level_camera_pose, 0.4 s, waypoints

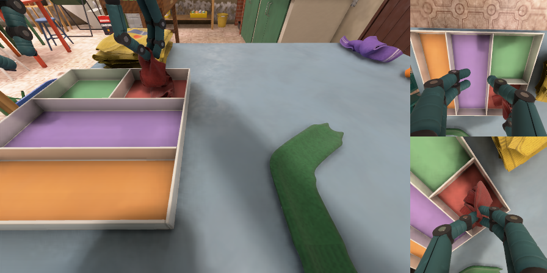R -119 113 336, 7 99 9, 56 -12 82, 0, tips 0 -8 144, 12 8 146, -12 8 146. L -273 75 223, 0 100 1, 3 -1 100, 30, tips 0 24 146, 12 -23 147, -12 -22 147. Base. Head 0 49. Camera 213, 0 75 66, 100 0 0
R470528334507599509556488582000t500500500i500500500m500500500 L432519306500600501503499600030t500500500i500500500m500500500 B500500500 E500500

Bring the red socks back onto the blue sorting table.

R471524335507599509556488582000t500505498i500495498m500495499
